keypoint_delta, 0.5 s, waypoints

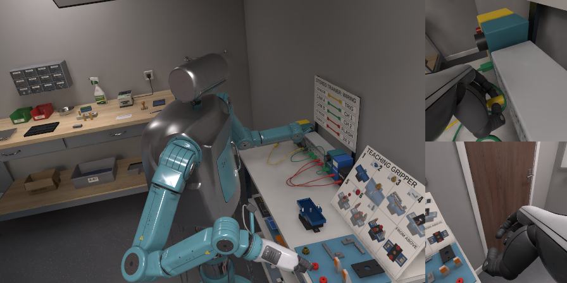R 143 671 583, 54 70 47, 66 0 -75, 12, tips 17 28 106, 18 66 108, 6 43 74. L 417 904 1545, 48 88 -1, 25 -15 -96, 1, tips 14 -36 105, 18 -58 108, 6 -45 63. Base. Camera 933, -6 45 89, 99 13 0

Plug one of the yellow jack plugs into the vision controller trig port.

R500500500496500503502500496t500499500i500500500m500500499 L507499500498500504501499495t506476484i506525481m500501500 B500500501
